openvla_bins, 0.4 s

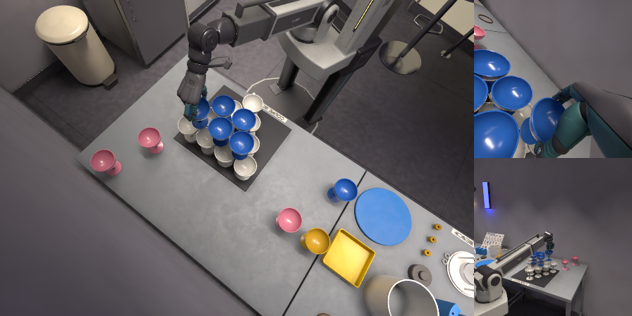R -135 -174 844, -4 36 93, -38 86 -35, 82, tips 15 0 122, 24 98 121, 6 96 123, -8 29 65, -17 31 57. Base. Camera 981, 5 -34 -94

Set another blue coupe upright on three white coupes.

130 130 132 128 128 127 185 128 128 128 128 128 128 128 128 128 128 128 128 128 128 128 128 128 128
